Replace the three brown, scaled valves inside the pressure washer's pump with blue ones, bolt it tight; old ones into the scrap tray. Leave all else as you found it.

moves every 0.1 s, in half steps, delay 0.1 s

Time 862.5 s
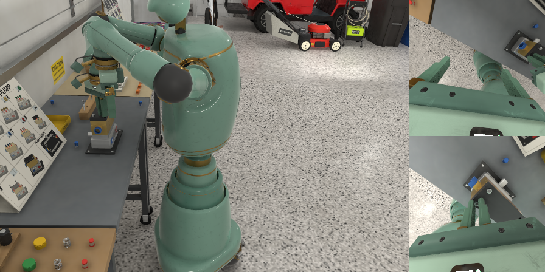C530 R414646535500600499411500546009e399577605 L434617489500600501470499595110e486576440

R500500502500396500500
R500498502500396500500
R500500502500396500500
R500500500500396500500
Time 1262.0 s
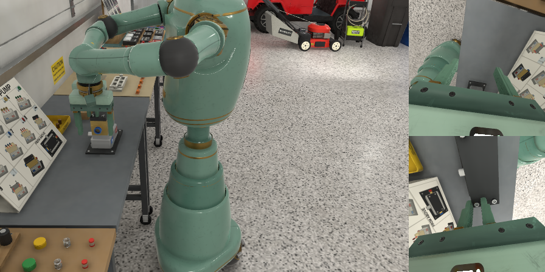C530 R405647535500600501600500507018e405582606 L426630472499600500400499495077e489560439

R502498502500498500500
R502498502500482500500
R500500500500460500500
R500500500500432500500
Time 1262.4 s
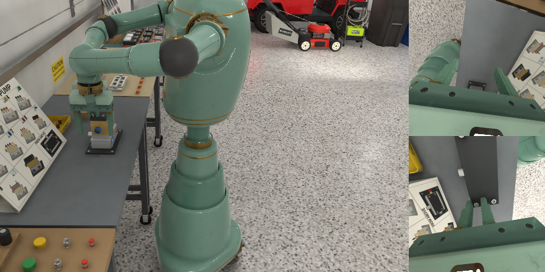C530 R405647535500600501599500512018e405581606 L426630472499600500400499495077e489560439

R500498502500410500500
R500498502500400500500
R500498500500398500500
R500500500500398500500
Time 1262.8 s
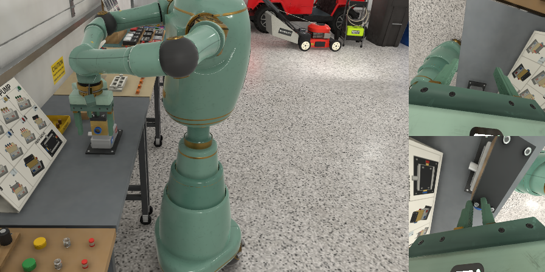C530 R405647535500600501573500568018e405577606 L426630472499600500400499495077e489560439

R500500502500398500500
R500498502500398500500
R500498502500398500500
R500498500500396500500
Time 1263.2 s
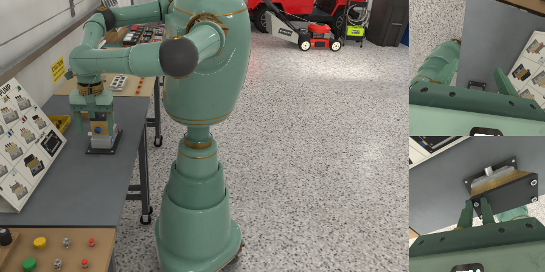C530 R405647535499600501504499600018e405573604 L426630472499600500400499495077e489560439

R502500500500396498500
R502500500500398498500
R500498498498398500500
R500498500498398500500
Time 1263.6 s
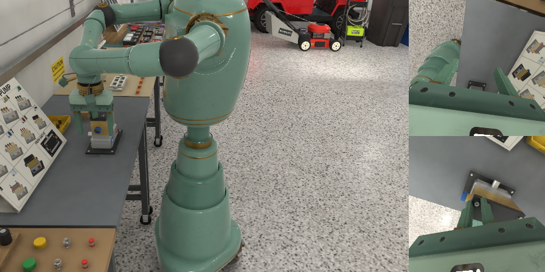C530 R405647535500600500432500573018e405569603 L426630472499600500400499495077e489560439

R500498500500398500500
R502500502500398500500
R502500502500398500500
R500498502500396500500
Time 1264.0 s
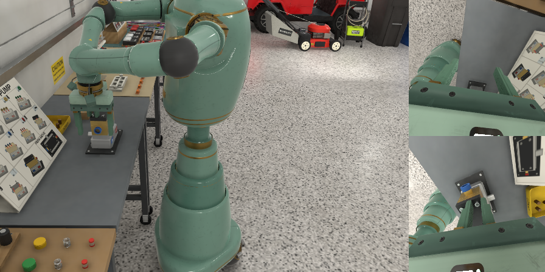C530 R405647535500600499400500504018e405566602 L426630472499600500400499495077e489560439

R500498500500396500500
R502498500500398498500
R500500500500398500500
R500500500500398500500
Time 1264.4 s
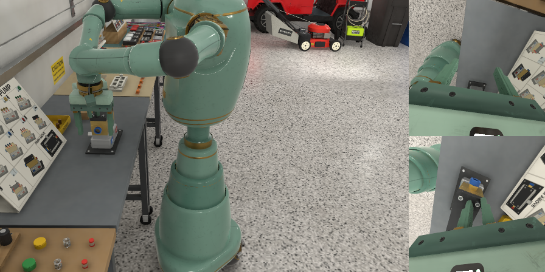C530 R405647535501600500427500432018e406564601 L426630472499600500400499495077e489560439

R500498500500398500500
R500498502500398500500
R500500502500396500500
R500500500500396500500
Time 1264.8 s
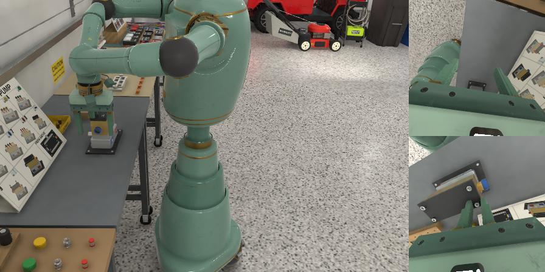C530 R405647535501600500496500400018e406562601 L426630472499600500400499495077e489560439

R500498500500400500500
R502498502500416500500
R502498502500436500500
R500498500500464500500
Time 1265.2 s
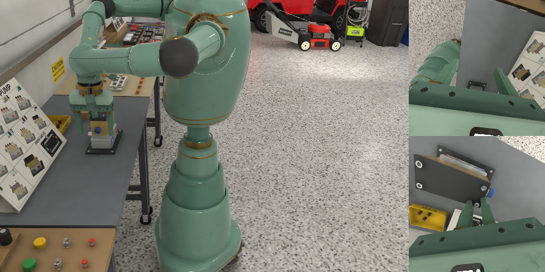C530 R405647535501600500564500423018e406560600 L426630472499600500400499495077e489560439

R500500500500488500500
hold
hold
R502498500500500500489
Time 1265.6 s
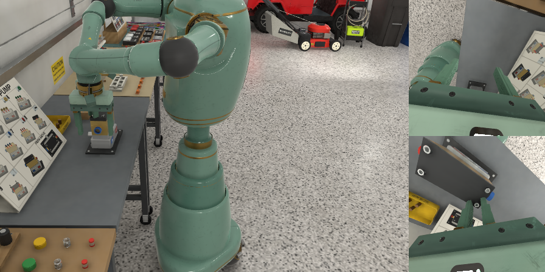C530 R405647535501600500575500434018e406560600 L426630472499600500400499495077e489560439

R500498500
hold
hold
R500498500500502500500
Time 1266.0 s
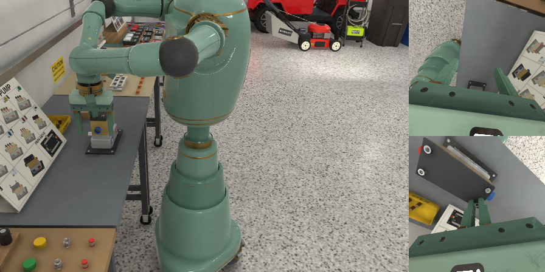C530 R405647535501600501575500434009e406560600 L426630472499600500400499495077e489560439

R500498500500518500500
R500498498500540500500
R500498498500566500500
R500498500500590500500e497510505
